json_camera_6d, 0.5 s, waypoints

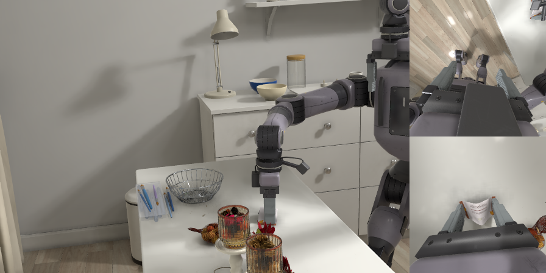R 172 204 1361, 4 97 25, -12 25 -96, 62. L 474 -124 1297, 6 96 26, -80 -10 59, 94. Camera 572, -6 -96 -26
{"right": {"position": [0.172, 0.204, 1.361], "rotation": [0.992, -0.009, -0.124, -0.118, 0.251, -0.961], "gripper": 0.062}, "left": {"position": [0.474, -0.124, 1.297], "rotation": [-0.591, 0.242, -0.769, -0.804, -0.104, 0.585], "gripper": 0.094}}

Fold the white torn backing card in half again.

{"right": {"position": [0.172, 0.204, 1.362], "rotation": [0.992, -0.005, -0.127, -0.121, 0.252, -0.960], "gripper": 0.034}, "left": {"position": [0.473, -0.123, 1.297], "rotation": [-0.591, 0.243, -0.769, -0.804, -0.103, 0.586], "gripper": 0.094}}
